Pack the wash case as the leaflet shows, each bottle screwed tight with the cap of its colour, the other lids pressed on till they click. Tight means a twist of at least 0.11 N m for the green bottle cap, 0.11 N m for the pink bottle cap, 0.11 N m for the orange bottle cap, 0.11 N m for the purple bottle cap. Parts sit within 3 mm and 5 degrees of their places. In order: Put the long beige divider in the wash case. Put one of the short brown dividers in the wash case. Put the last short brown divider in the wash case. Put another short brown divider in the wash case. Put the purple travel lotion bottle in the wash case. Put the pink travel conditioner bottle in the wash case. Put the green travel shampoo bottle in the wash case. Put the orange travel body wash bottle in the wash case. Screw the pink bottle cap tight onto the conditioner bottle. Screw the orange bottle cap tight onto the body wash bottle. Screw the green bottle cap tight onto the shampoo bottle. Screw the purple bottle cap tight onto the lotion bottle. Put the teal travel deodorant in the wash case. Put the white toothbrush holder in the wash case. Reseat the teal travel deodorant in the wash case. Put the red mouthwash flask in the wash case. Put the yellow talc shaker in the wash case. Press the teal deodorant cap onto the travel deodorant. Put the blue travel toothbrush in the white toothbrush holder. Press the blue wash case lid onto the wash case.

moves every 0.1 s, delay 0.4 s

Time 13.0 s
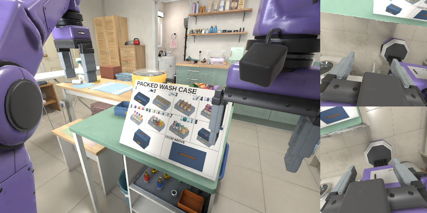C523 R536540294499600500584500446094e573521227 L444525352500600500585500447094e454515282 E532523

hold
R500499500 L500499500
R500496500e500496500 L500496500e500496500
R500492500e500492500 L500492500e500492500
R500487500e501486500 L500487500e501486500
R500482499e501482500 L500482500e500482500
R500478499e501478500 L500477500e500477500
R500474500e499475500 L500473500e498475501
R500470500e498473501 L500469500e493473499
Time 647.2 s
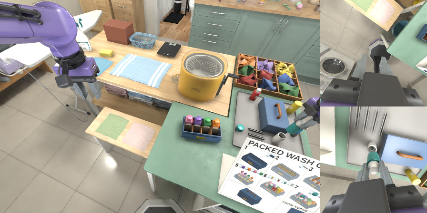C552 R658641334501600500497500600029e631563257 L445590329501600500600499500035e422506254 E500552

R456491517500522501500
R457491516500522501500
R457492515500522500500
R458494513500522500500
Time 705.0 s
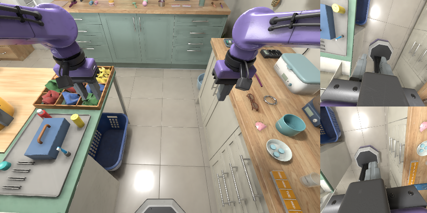C552 R553592329500600499600500500000e592511258 L445591329501600500600499500035e422506253 E500552

B526500512
B537501517
B546501522
B553501525
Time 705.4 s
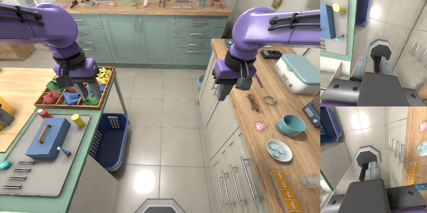C552 R553591329500600500600500500000e592511259 L445590329501600500600499500035e422506255 E500552

L499501502e496501501 B559501528
R499500501 B565502531
B568502533
B570502533
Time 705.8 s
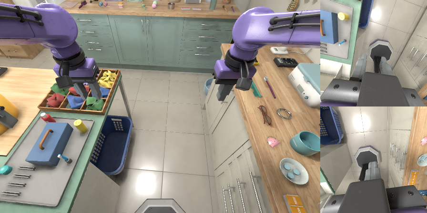C552 R553592329500600500600500500000e592511256 L445591329501600500600499500035e422506252 E500552

L499501501 B569502533
B568502533
B564502531
B559502528
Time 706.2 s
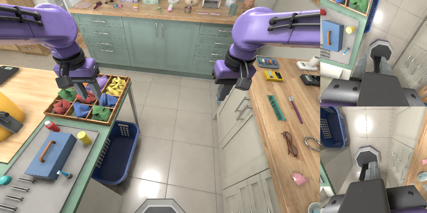C552 R552592329500600500600500500000e592511255 L445591329501600500600499500035e421506252 E500552

B552501524
B544501520
B535501517
R501499496 Le504499500 B525501513
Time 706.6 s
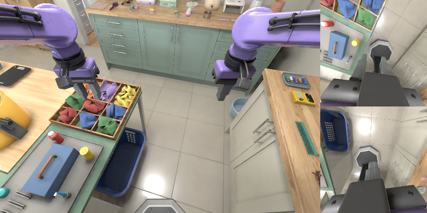C552 R552592329500600499600500500000e592511255 L445591329501600500600499500035e421506251 E500552

B515500506
B505500503
B500500510
B499500523
